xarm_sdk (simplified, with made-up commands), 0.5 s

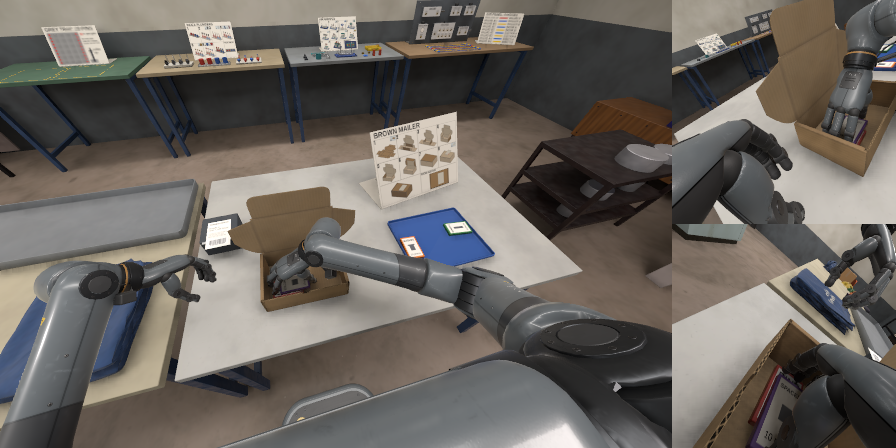R 458 26 830, 2 1 -100, 3 100 1, 96, tips 17 -13 122, 29 107 123, 6 110 124, -18 106 121. L 452 243 935, -17 -29 -94, -87 50 0, 36, tips 17 -20 123, 26 -73 125, 6 -73 124, -15 -73 121. Base. Head -14 49. Camera 124 -20 1461, 64 -16 -75, -25 -97 0
right.set_servo_cartesian([457.8, 25.9, 829.6, 179.7, 1.0, 178.4])
right.set_gripper_position(850)
right.move_thumb(16.8, -12.8, 121.9)
right.move_index(29.2, 106.9, 123.1)
right.move_middle(5.6, 109.5, 124.5)
right.move_ring(-17.9, 106.3, 121.4)
left.set_servo_cartesian([451.8, 242.9, 935.3, 179.7, -19.8, -120.0])
left.set_gripper_position(323)
left.move_thumb(16.9, -19.9, 123.5)
left.move_index(25.9, -72.8, 124.7)
left.move_middle(5.6, -72.9, 124.1)
left.move_ring(-15.0, -73.4, 120.6)
base.move(0.0, 0.0, 0.0)
head.move(-14.4, 48.8)

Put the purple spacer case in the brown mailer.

right.set_servo_cartesian([457.2, 25.0, 847.4, 180.9, 0.6, 178.4])
right.move_thumb(17.1, -12.5, 122.1)
right.move_index(29.0, 106.5, 123.1)
right.move_middle(5.6, 109.8, 124.5)
right.move_ring(-17.9, 106.9, 121.5)
left.set_servo_cartesian([452.6, 243.5, 934.8, 179.7, -19.8, -120.0])
left.set_gripper_position(325)
left.move_thumb(16.7, -19.9, 123.3)
left.move_index(25.9, -72.3, 124.6)
left.move_middle(5.6, -73.0, 124.2)
left.move_ring(-15.2, -73.5, 120.6)
base.move(0.1, 0.0, 0.0)
